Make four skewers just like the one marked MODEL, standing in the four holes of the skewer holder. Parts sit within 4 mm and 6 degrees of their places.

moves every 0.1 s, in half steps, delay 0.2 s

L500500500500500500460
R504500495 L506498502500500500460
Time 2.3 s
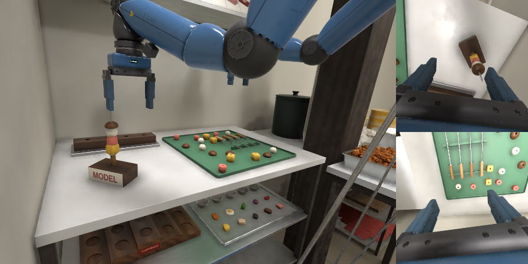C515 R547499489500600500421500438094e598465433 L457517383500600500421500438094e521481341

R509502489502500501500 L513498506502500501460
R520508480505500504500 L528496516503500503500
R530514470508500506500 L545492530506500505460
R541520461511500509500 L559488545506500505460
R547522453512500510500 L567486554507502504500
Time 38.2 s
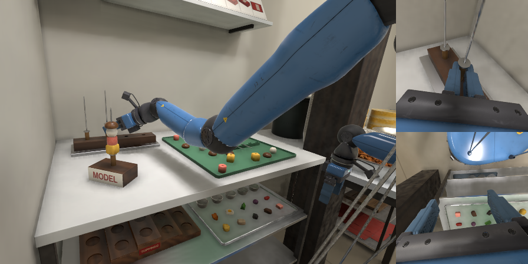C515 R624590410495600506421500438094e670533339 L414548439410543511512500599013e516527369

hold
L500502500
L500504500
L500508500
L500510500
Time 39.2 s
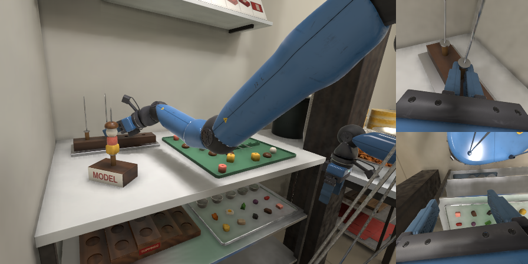C515 R624590410495600506421500438094e670533339 L414551439410543511512500599013e516527369

hold
hold
L500498500500500500515
hold
hold
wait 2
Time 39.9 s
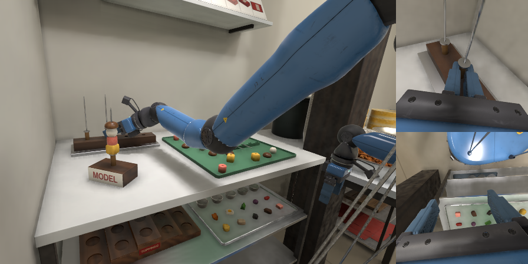C515 R624590410495600506421500438094e670533339 L414552439410543511512500599021e516527369

hold
hold
hold
hold
hold
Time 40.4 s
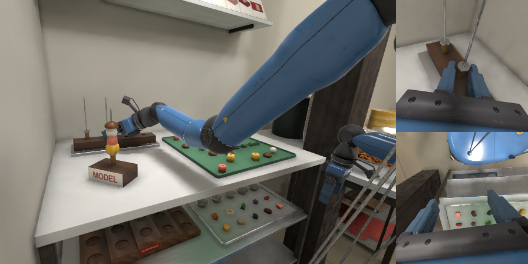C515 R624590410495600506421500438094e670533339 L414552439410543511512500599028e516527369

L504498498
L510494498
L518488497
L527480496
L537478497503500500500
L543478499507498498500
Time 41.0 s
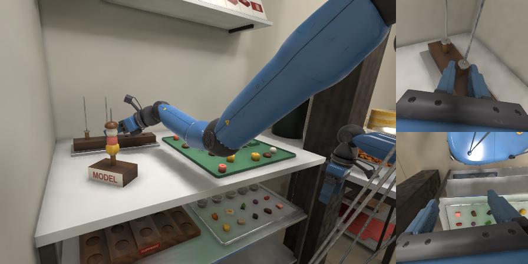C515 R624590410496600506421500438094e670533339 L418549438410543511512500599028e519529368

L552480507516496493500
L557486514525494489500
L555494518530494486500
L550498518531492485500
L548500517531492485500
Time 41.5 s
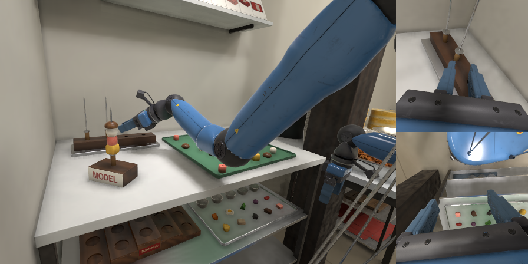C515 R624590410495600506421500438094e670533339 L432545441413547516508481598028e525534365

L547500516531492485500
L548500517530490483500
L550502518528490482500
L550502521528490482500
L550502521528490482500
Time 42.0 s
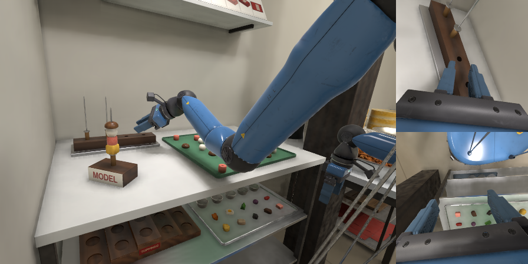C515 R624590410495600506421500438094e670533339 L445545446419554523495454588028e530536365

L550500518528488482500
L548500517527488481500
L548500517525488479500
L553500518525486479500
L554500519525486479500
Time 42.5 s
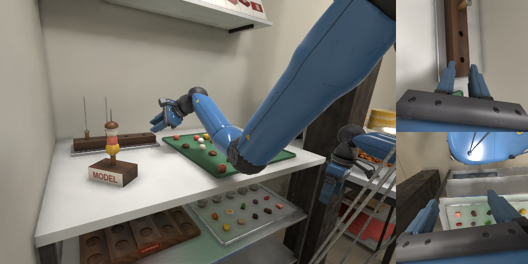C515 R624590410495600506421500438094e670533339 L459546451426561530476435572028e534537365

L554502519524486478500
L553502518524486478500
L551502520522484477500
L550502518522484477500
L551500520522484477500
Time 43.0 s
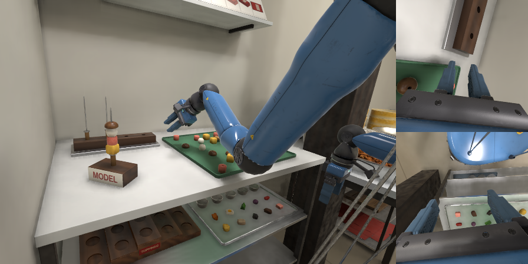C515 R624590410495600506421500438094e670533339 L474546456435567535452428550028e538537366

L553500518519482477500
L554498519519482477500
L554498519518482476500
L554498519518482476500
L553500518516480474500
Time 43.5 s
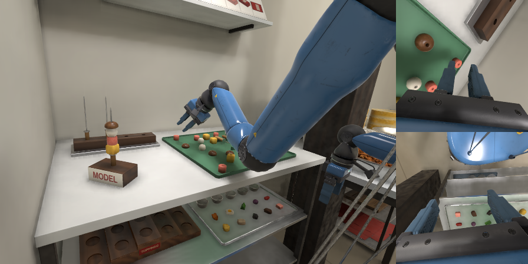C515 R624590410495600506421500438094e670533339 L489546462444574539430433526028e541536369

L554500517516480474500
L553498518515480476500
L554498519513478475500
L555500518512478476500
L557500516512478476500
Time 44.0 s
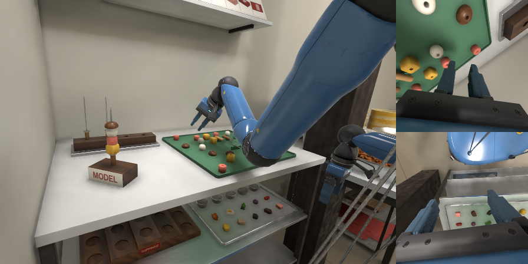C515 R624590410496600506421500438094e670533339 L503546467454579540414450501028e544534373

L555500518511478475500
L555500518511476475500
L557502519509476476500
L559502520508476475500
L556498521507474477500
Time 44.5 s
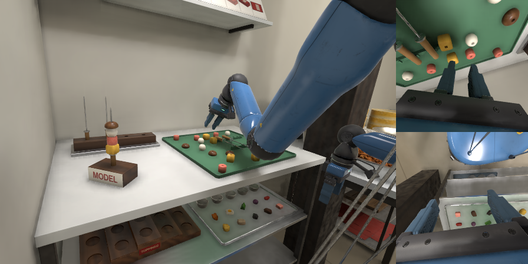C515 R624590410496600506421500438094e670533339 L519546472464585539407472476028e548531377

L557496519507474477500
L557498519507474477500
L555508518504474477500
L547524516503478481500
L535540514502484486500
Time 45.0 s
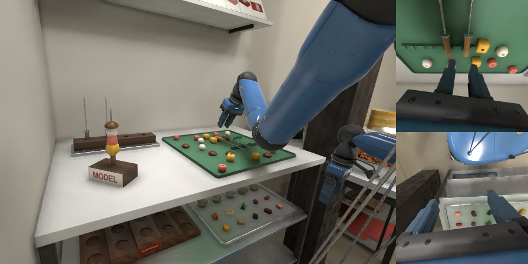C515 R624590410495600506421500438094e670533339 L535547478474589537412494452028e553526383

L518546507502492491500
L504544501
L500540497500500500500
L498534499
L500524500
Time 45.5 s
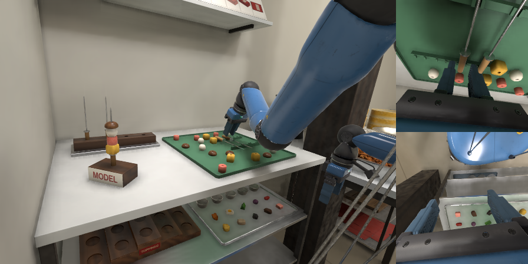C515 R624590410495600506421500438094e670533339 L539558479477591535416500445028e554527382

L500516500
hold
L500502500
hold
hold
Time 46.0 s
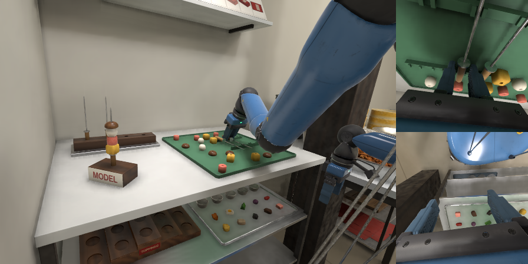C515 R624590410495600506421500438094e670533339 L539562480477591535416500445028e554528381

L501498498500500500472
L504500498
hold
hold
hold
hold
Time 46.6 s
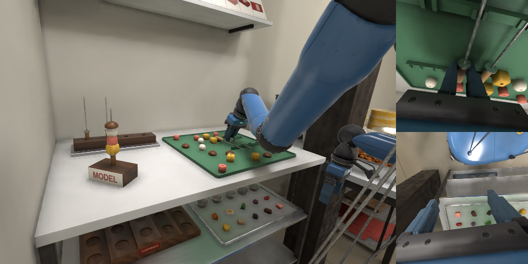C515 R624590410495600506421500438094e670533339 L540562479477591535416500445013e554528381

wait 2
L500494500
L500486500
L500474500
L498464499
L494450498499502502500
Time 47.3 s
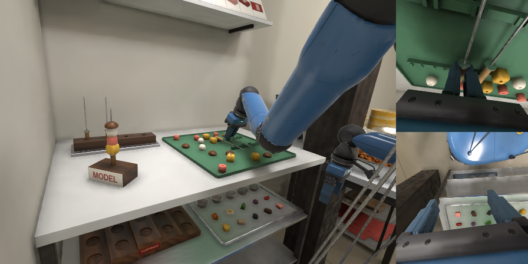C515 R624590410495600506421500438094e670533339 L540560479477591536416500445013e554528381

L487442497499506504500
L472452492498514512500
L456468487497522519500
L449482486496526520500
L449490489495526522500
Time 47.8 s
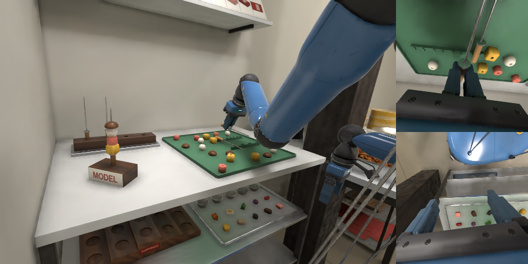C515 R624590410495600506421500438094e670533339 L534547478473589537411492455013e552527382

L451492490495526525500
L452494489493526523500
L452494486493526523500
L451492487492524525500
L451490487491524524500
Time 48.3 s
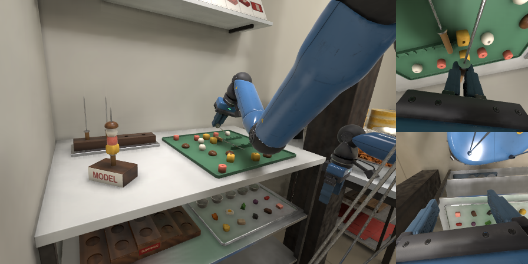C515 R624590410495600506421500438094e670533339 L520545474464584540407471479013e549530379

L452492486491524524500
L452492486489522525500
L452492486488522524500
L452492486488522524500
L452494486487520525500
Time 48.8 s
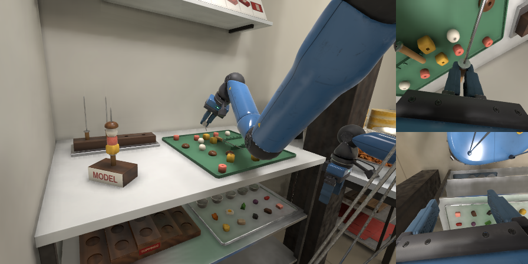C515 R624590410495600506421500438094e670533339 L507543470455579541414449504013e545532376

L452494486485520524500
L453492487485520524500
L453492487485520524500
L453494487482518524500
L455492485482518524500
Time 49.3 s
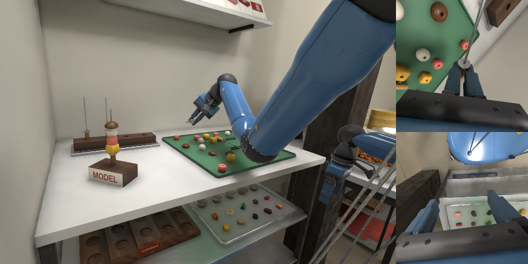C515 R624590410495600506421500438094e670533339 L494541466445574540431434528013e542533373

L455492485482518524500
L452492486481518523500
L453492487481518523500
L453492487479516522500
L453494487478516523500
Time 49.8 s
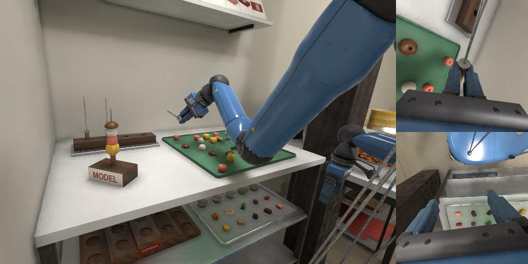C515 R624590410495600506421500438094e670533339 L481539463436567537454428551013e539534372

L455492488478514523500
L455492488478514523500
L456490487476514522500
L456492484475514521500
L456490484475512521500
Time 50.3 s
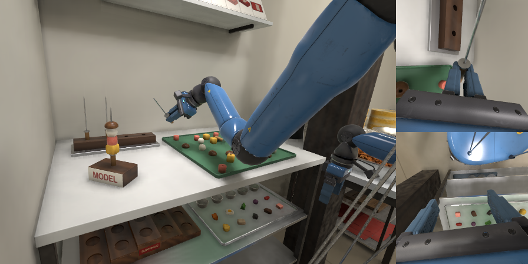C515 R624590410495600506421500438094e670533339 L468537459428561533477434572013e536533371

L456490487475512521500
L456492487473512519500
L456492487473512519500
L455492485473510519500
L456494484473510517500
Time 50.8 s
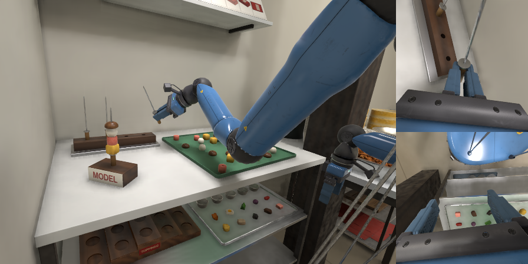C515 R624590410495600506421500438094e670533339 L456535455420554527498453588013e532533371

L458494485472510518500
L458494485472508518500
L458492485470508517500
L456494487470508517500
L453504487472508515500
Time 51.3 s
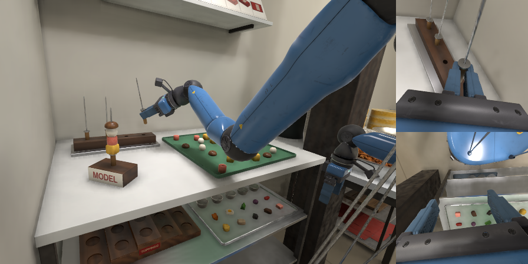C515 R624590410495600506421500438094e670533339 L444534451414547520512480597013e528531371

L452518486474506512500
L458530488484504507500
L470536493495502503500
L481536495499500502500
L485530496
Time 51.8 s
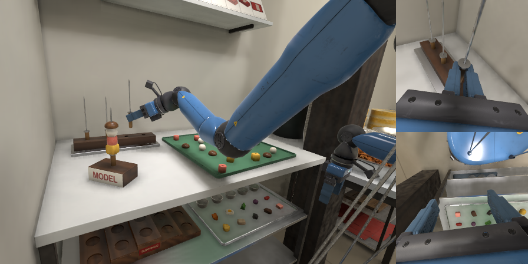C515 R624590410495600506421500438094e670533339 L432539448411543516517500598013e524530371

L490520497
L493512496
hold
hold
L500498500
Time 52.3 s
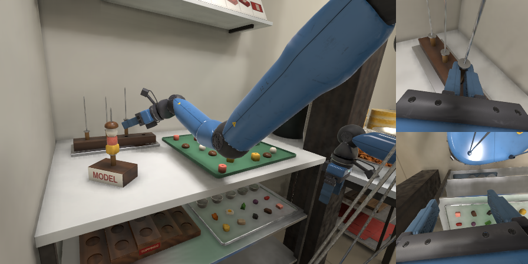C515 R624590410495600506421500438094e670533339 L429545447411543516517500599013e523530370

hold
L500500500
L500504503
L499506504
L498506506
L499506504
L500504503
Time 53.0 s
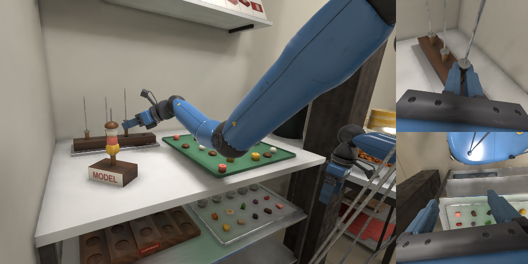C515 R624590410495600506421500438094e670533339 L429545448411543516517500599013e523529371

hold
hold
L501498498
hold
hold
L500498497
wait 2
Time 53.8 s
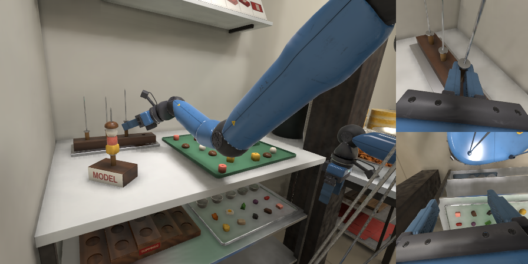C515 R624590410495600506421500438094e670533339 L429546448411543516517500599013e523529371

L500500500
hold
L500504500
L500506500
L500506500
L500506500
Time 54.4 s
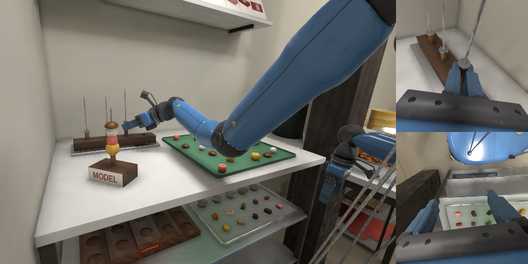C515 R624590410495600506421500438094e670533339 L429547448411542516517500599013e523529371

hold
hold
hold
L500502500
L500504500
L500508500
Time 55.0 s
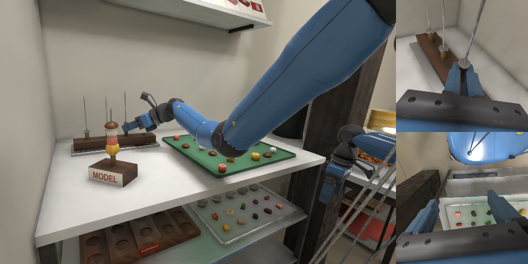C515 R624590410495600506421500438094e670533339 L429548448411543516517500599013e523529371

L500512500
L500514500
L500514500
L500510500
L500504500
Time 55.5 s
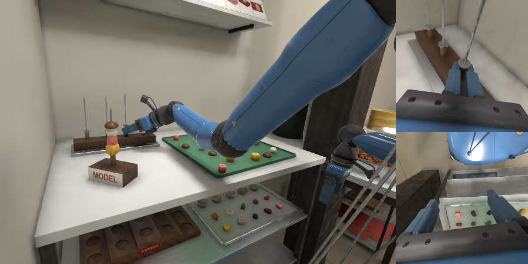C515 R624590410495600506421500438094e670533339 L429551448411543516517500599013e523529371

hold
hold
L500500500500500500515
hold
hold
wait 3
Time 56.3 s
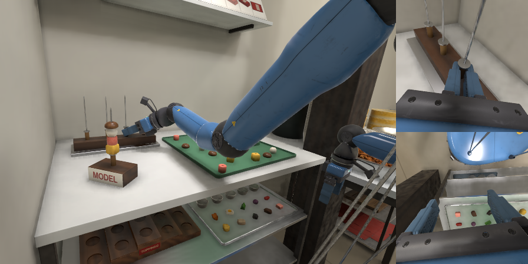C515 R624590410495600506421500438094e670533339 L429552448411543516517500599020e523529371

hold
hold
hold
L504496498
L510492498
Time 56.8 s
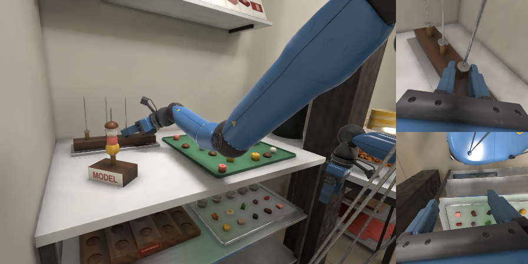C515 R624590410495600506421500438094e670533339 L429552448411543516517500599028e523529371

L519488495
L528484495
L536478494501500498500
L541474495505498497500
L547480500516496493500
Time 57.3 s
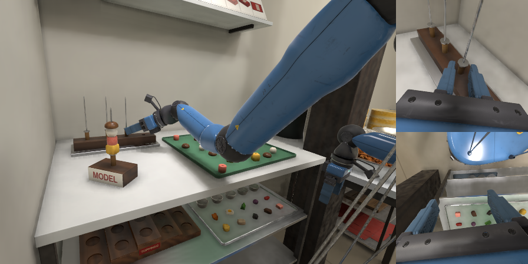C515 R624590410496600506421500438094e670533339 L435548447411543516517499599028e527532369

L547488506526494488500
L545496509528492485500
L539498512531492485500
L537500512530492483500
L539500512528490482500
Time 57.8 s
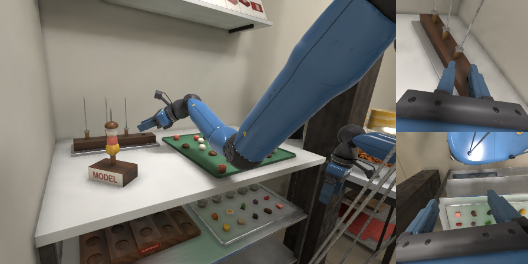C515 R624590410495600506421500438094e670533339 L447545449415548522510475596028e532536366

L541500513528490482500
L538500514530490480500
L538500514530488480500
L538500514528488482500
L539500512527488481500
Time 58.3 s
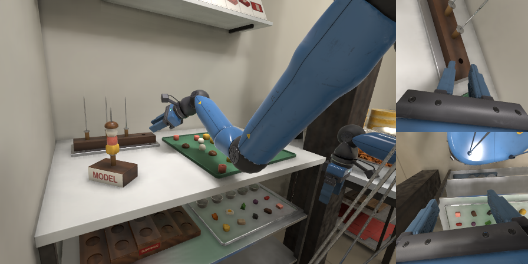C515 R624590410495600506421500438094e670533339 L458545452422555528494448586028e535537366

L539498512525488479500
L541500513524488478500
L541500513524486478500
L539500512524486478500
L541500513524486478500
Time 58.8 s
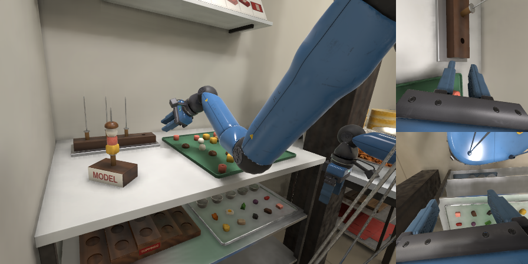C515 R624590410495600506421500438094e670533339 L469545456429562533473433569028e537537366

L541500513524484478500
L541498513522484477500
L542500512519484477500
L542500512519482477500
L541500511519482477500
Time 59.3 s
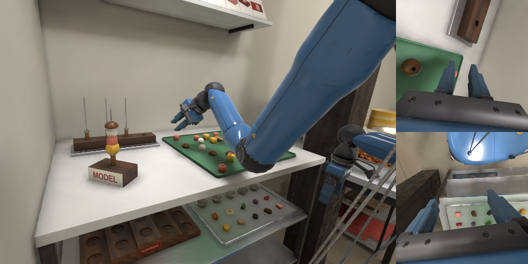C515 R624590410495600506421500438094e670533339 L481545460438569538449428547028e539537368

L542500512519482477500
L542500512518482476500
L541500511516480474500
L541500511516480474500
L542500512515480476500
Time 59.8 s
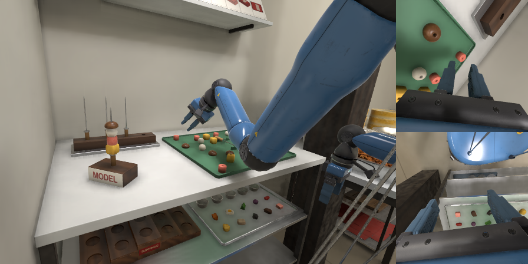C515 R624590410495600506421500438094e670533339 L492546463447575540427436523028e542536369

L542498512515478476500
L543500510512478476500
L543500510512478476500
L542498512511478475500
L544498513511476475500
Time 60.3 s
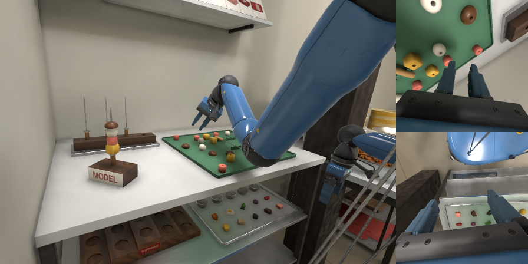C515 R624590410495600506421500438094e670533339 L504546466456580541412453498028e544534372

L545500512511476475500
L544498513509476476500
L545496515506476477500
L545498512507474477500
L543500510506474477500
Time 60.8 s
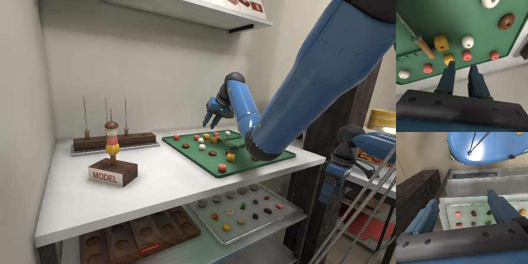C515 R624590410495600506421500438094e670533339 L516545470466586539407475473028e546531377

L545500512507474477500
L542504509504474477500
L539518509503476481500
L534532510503480484500
L519538505501488490500
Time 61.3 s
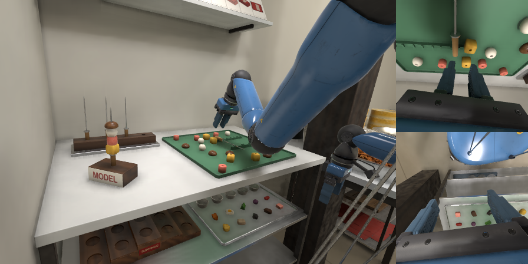C515 R624590410495600506421500438094e670533339 L528547473475590536414496450028e549529380

L506538500
L500528500
L498516499
L501506498
L501502498
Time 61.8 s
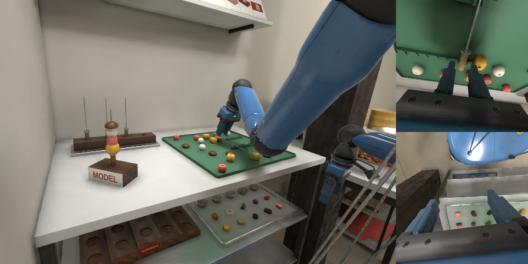C515 R624590410495600506421500438094e670533339 L530555474477591535416500445028e550530379

L500500500
hold
L500500500500500500492
hold
hold
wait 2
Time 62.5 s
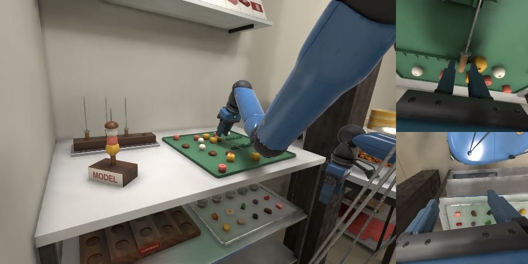C515 R624590410495600506421500438094e670533339 L531556474477591535416500445021e550530378

L498502499
L498506499
L498514496
L498520496
L498520499
L500518500
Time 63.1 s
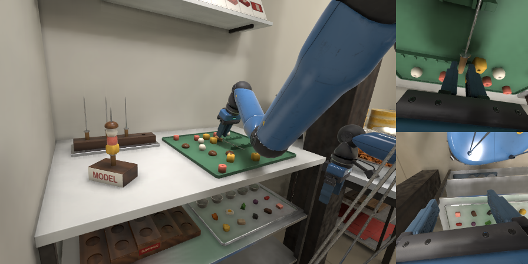C515 R624590410495600506421500438094e670533339 L530558473477591535416500445020e550531377

L500516500
L500510500
hold
hold
hold
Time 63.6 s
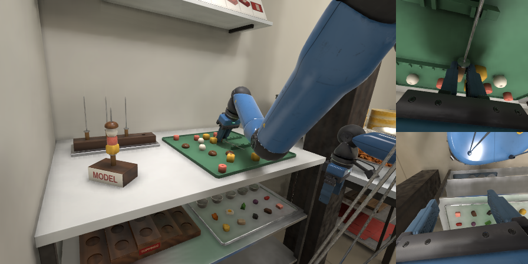C515 R624590410495600506421500438094e670533339 L530562473477591535416500445020e550532376

L500500500500500500480
hold
L502500501
hold
L500500500
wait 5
L500494500
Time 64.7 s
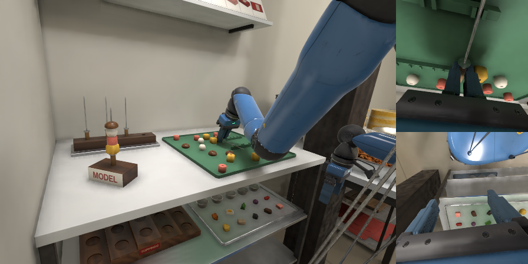C515 R624590410495600506421500438094e670533339 L530562473477591535416500445013e550532376

L500488500
L502474501
L502462501
L497448500502502501500
L490440499500506506500
L480452496498516512500
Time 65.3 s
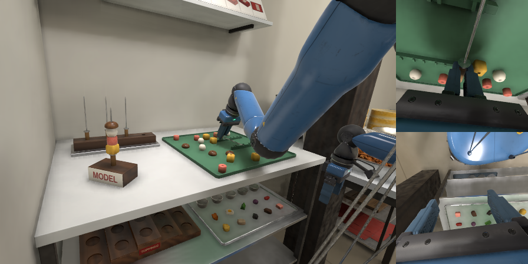C515 R624590410495600506421500438094e670533339 L530556473477591535416500446013e550530378

L468470494496524517500
L463484495496526520500
L461492496496528523500
L463494495495528525500
L463492495493526523500
